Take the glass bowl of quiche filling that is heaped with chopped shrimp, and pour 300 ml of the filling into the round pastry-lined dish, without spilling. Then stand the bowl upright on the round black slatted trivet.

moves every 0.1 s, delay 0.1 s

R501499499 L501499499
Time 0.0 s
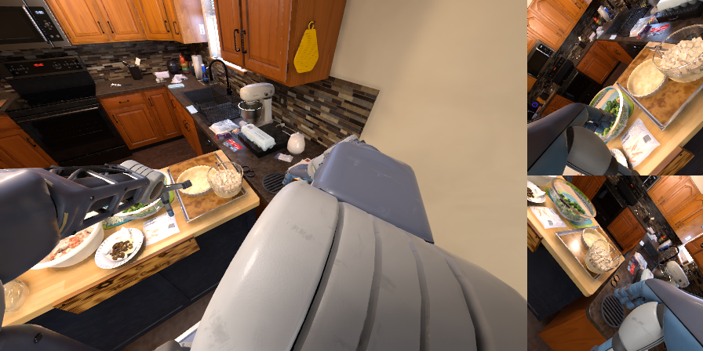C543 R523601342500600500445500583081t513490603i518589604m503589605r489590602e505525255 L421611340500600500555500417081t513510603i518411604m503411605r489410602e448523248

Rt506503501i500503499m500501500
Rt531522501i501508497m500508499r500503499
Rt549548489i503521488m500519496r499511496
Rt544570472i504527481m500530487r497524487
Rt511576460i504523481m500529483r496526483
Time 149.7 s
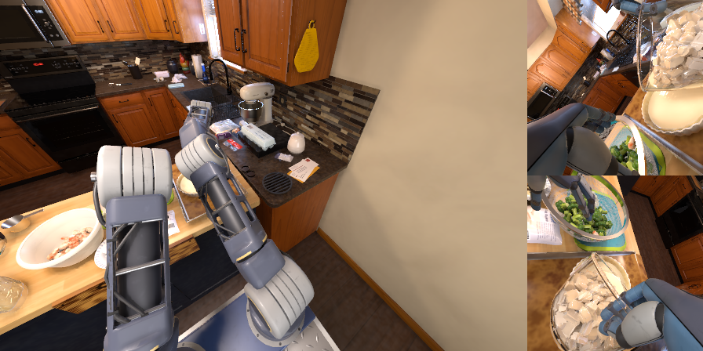C543 R430624420533593482417537541000t512532603i518544605m502544605r488546603e459569341 L388639386492597524531526408081t513510603i518411604m503411605r489410602e444551305

hold
hold
hold
hold
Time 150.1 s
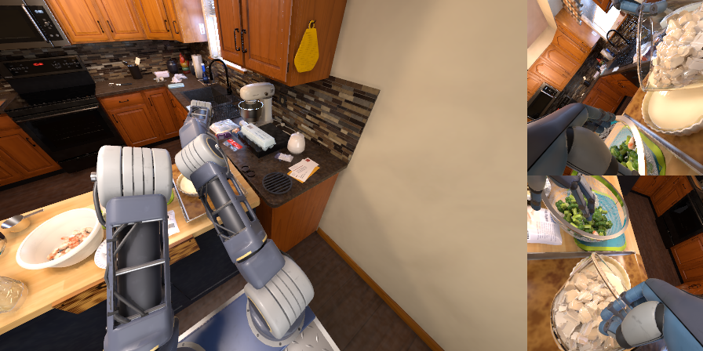C543 R430624420533593482417537541000t512532603i518544605m502544605r488546603e459569341 L388639386492597524531526408081t513510603i518411604m503411605r489410602e444551305

hold
hold
hold
hold
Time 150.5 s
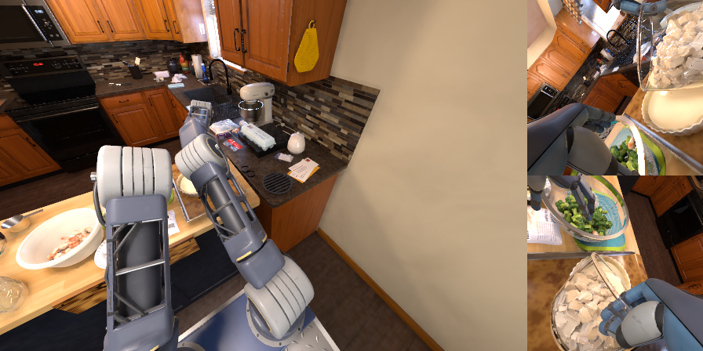C543 R430624420533593482417537541000t512532603i518544605m502544605r488546603e459569341 L388639386492597524531526408081t513510603i518411604m503411605r489410602e444551305

hold
hold
hold
hold
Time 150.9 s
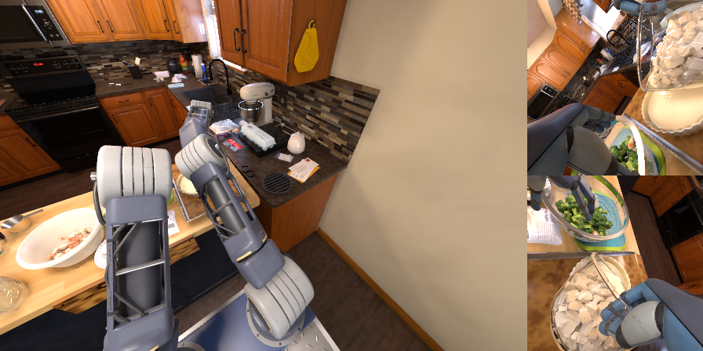C543 R430624419533593482417537541000t512532603i518544605m502544605r488546603e459569341 L388639386492597524531526408081t513510603i518411604m503411605r489410602e444551305

hold
hold
hold
hold
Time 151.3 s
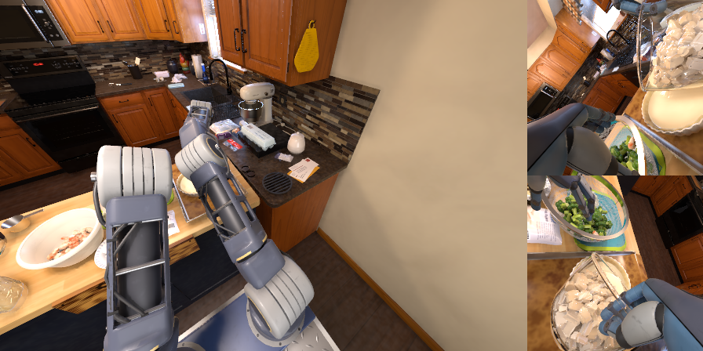C543 R430624420533593482417537541000t512532603i518544605m502544605r488546603e459569341 L388639386492597524531526408081t513510603i518411604m503411605r489410602e444551305

hold
hold
hold
hold
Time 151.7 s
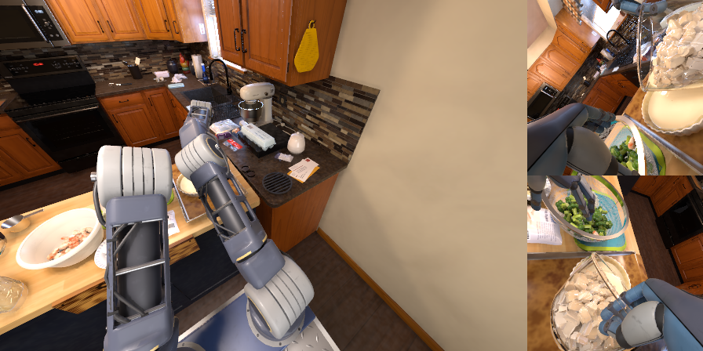C543 R430624419533593482417537541000t512532603i518544605m502544605r488546603e459569341 L388639386492597524531526408081t513510603i518411604m503411605r489410602e444551305

hold
hold
hold
hold
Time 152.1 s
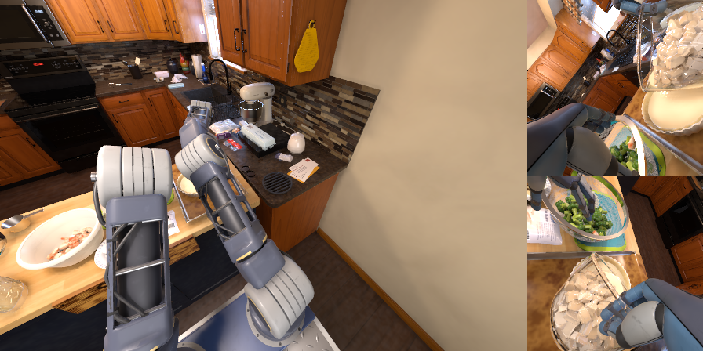C543 R430624419533593482417537541000t512532603i518544605m502544605r488546603e459569341 L388639386492597524531526408081t513510603i518411604m503411605r489410602e444551305

hold
hold
hold
R503495498502500504500
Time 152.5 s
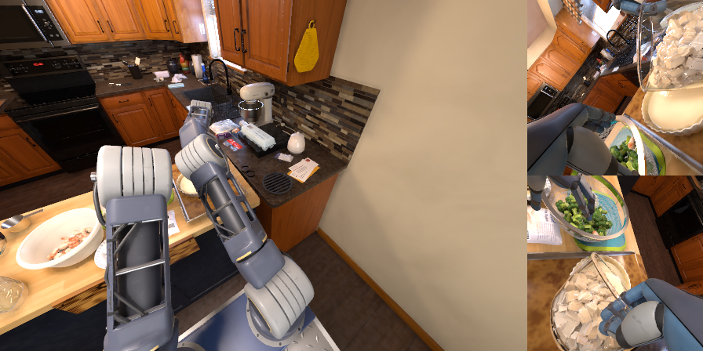C543 R430624419533593482417537541000t512532603i518544605m502544605r488546603e459569341 L388639386492597524531526408081t513510603i518411604m503411605r489410602e444551305

R506497497503500506500
R506496496504500506500
R506494496504501506500
R507493495503501506500
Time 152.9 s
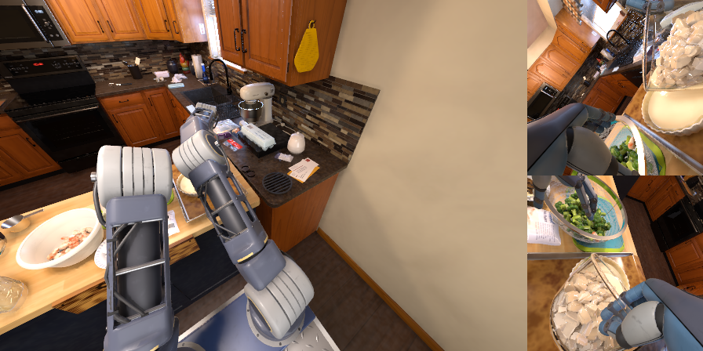C543 R432626418527595485415531542000t512532603i518544605m502544605r488546603e459565339 L388639386492597524531526408081t513510603i518411604m503411605r489410602e444551305

R508493495504500507500
R509492495505500508500
R510492494505500509500
R510492494505500509500
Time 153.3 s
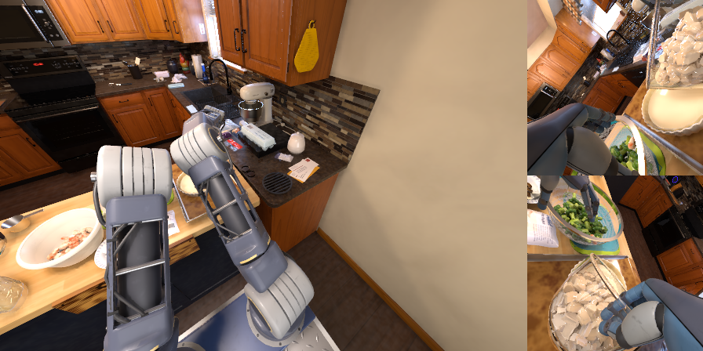C543 R436626417519597489413522544000t512532604i518544605m502544605r488546604e462558335 L388639386492597524531526408081t513510603i518411604m503411605r489410602e444551305

R508492495504500508500
R506491496504500507500
R505491497
R507491499502501504500
